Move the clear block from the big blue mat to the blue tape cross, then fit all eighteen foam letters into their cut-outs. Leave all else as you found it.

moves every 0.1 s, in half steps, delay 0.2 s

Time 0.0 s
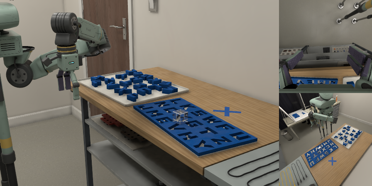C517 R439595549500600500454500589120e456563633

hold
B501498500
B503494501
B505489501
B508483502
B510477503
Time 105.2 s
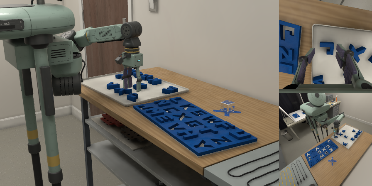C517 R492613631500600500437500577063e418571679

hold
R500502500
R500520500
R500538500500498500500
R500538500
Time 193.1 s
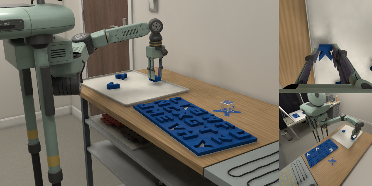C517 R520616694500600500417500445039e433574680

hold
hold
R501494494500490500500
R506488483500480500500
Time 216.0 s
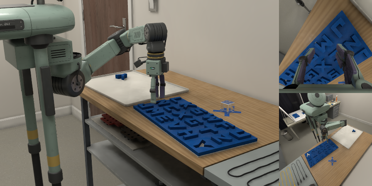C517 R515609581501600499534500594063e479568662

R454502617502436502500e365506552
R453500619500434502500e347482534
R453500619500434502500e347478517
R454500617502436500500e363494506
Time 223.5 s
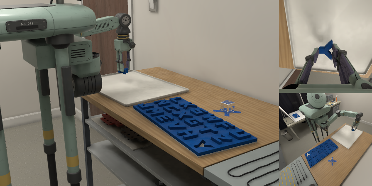C517 R480611714500600500421500438039e405565666

R540500378498558502500
R540500376498558500500
R540500376498556500500e516500510
R540500376498558500500e528496512
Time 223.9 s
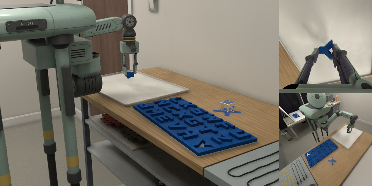C517 R488610688500600501403500476039e403565665

R542500376498558502500
R542502374496558501500
R542500374496558499500
R540500374498560500500e574490525
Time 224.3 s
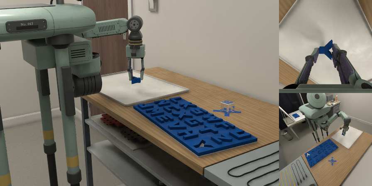C517 R497610662500600501401499517039e408565668

R540500378498558500500e587484522
R542500376498558500500e602484519
R541500378498556500500e614482511
R540500378498556502500
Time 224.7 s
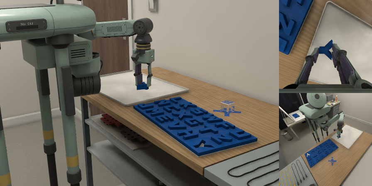C517 R505610636500600501418499557039e424562673

R540500374498558502500e651506503
R542500374498560500500e660514491
R542500374496560499500e654502469
R540500376498558500500e648498453
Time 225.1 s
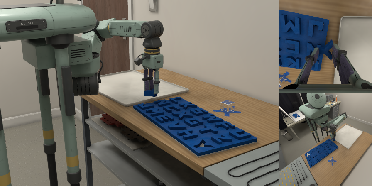C517 R514610610499600501448499585039e452559674

R540500374498558500500e659518439
R541500378498556500500e643518427
R542500376498558500500
R540500374498558498500
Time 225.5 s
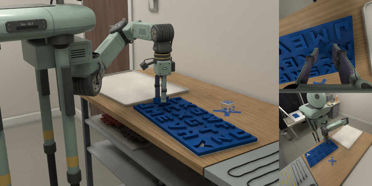C517 R522610583499600501489499599039e485561664

R540500378498556498500
R540500376498558500500
R542500376498558500500
R541500378498556498500
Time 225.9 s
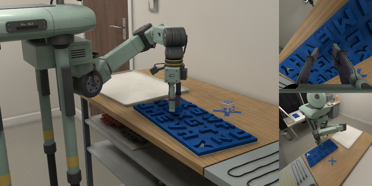C517 R531610557500600501531499595039e510561644

R542500376498558498500
R541502378498556500500
R541506380496556499500e532510384
R534516403498548498500e521514406
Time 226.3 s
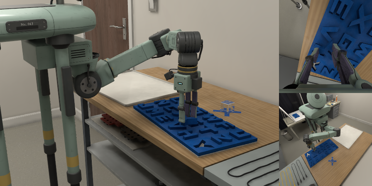C517 R539610531499600501568500574039e526564618

R524524428498536498500
R515528458498522498500
R509524486
R504514501498502498500
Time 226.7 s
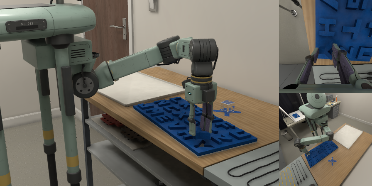C517 R546613509499600501589501545039e531568596

hold
R502500500498500500500
hold
hold
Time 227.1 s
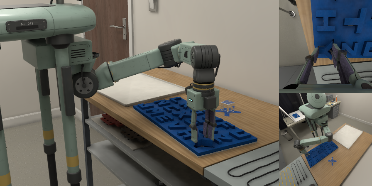C517 R547617507500600501591500542039e532569595

R500504500
R500506500
R502504500
R502502500500500500511
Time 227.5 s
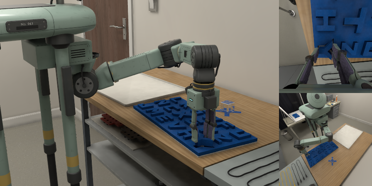C517 R547617507500600500591500542039e532570595

hold
hold
hold
hold
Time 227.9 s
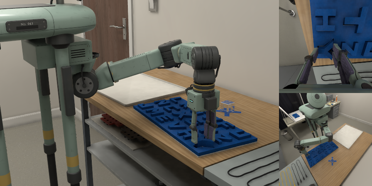C517 R547618507500600500591500542042e532570595

hold
hold
R500502500
hold
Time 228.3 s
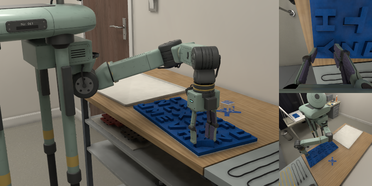C517 R547618507500600500591500542050e532570595

R500502498
hold
hold
R502500502
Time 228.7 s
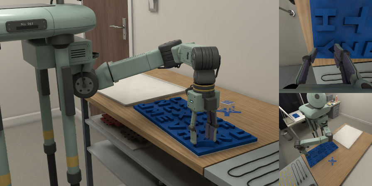C517 R547618507500600500591500542050e532570595

R499500504
R497500503
hold
R498502498
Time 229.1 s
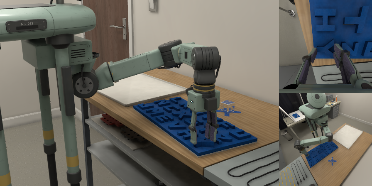C517 R547618507500600500591500542050e532570596

hold
R501504496
R502506500
R502510502
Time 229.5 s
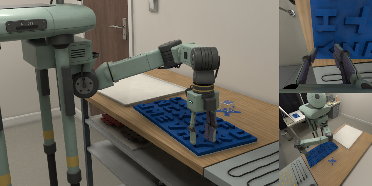C517 R547618507500600500591500542050e532570596

R500510502
R500514502500500500509
hold
R500500500
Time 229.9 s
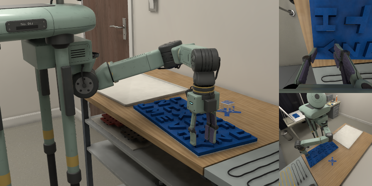C517 R547619507500600499591500542050e532571596

hold
hold
hold
hold
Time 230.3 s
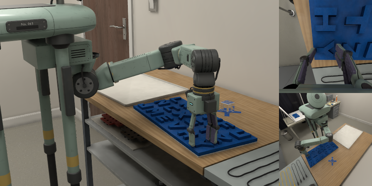C517 R547620507500600500591500542059e532571596

hold
R500498500
R500486500
R500470500500498500500
R500462502500492500500
R497462505500484500540
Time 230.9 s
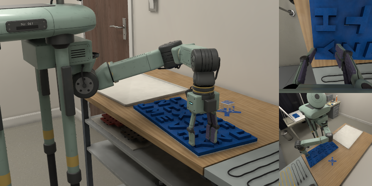C517 R547619507500600500591500542059e532571596

R490452518500472500540
R482438535500462500540
R471430557500456500540
R463432574502456500540
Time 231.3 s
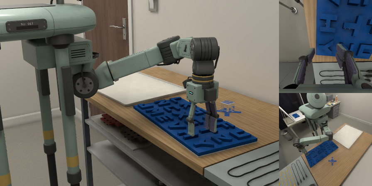C517 R546611508500600499587500549063e530566597

R456438587502460500538
R451446590500464502500
R450452595500466502500
R450458595502472502500
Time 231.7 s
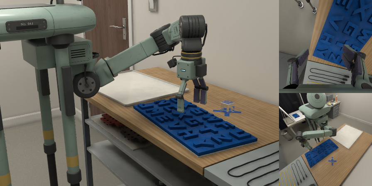C517 R540597521501600500567500574096e524556610

R449462599502474502500e444480588
R450468597502476502500e440484585
R455474584502480502500
R465480566502484502500
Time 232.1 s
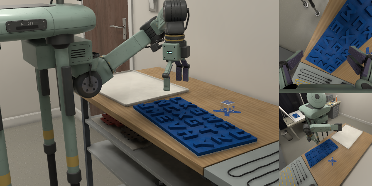C517 R528586544501600499546500589120e514551630

R477488546502490502500
R486492528502494502500
R493496513
hold
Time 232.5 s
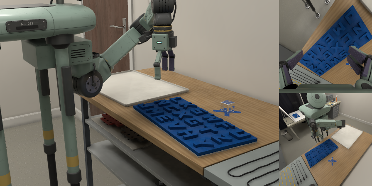C517 R521581558501600499535501594120e504551643

hold
hold
hold
hold
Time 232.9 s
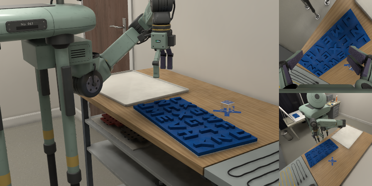C517 R519581560500600500533500594120e504551644

hold
hold
hold
hold
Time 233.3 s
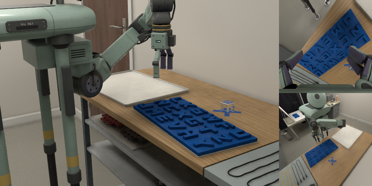C517 R519581560500600500533500594120e504551644

hold
hold
hold
hold
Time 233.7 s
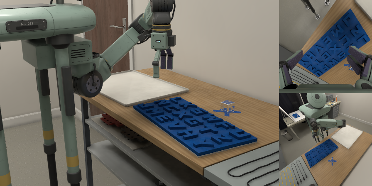C517 R519581560500600500533500594120e504551644

done
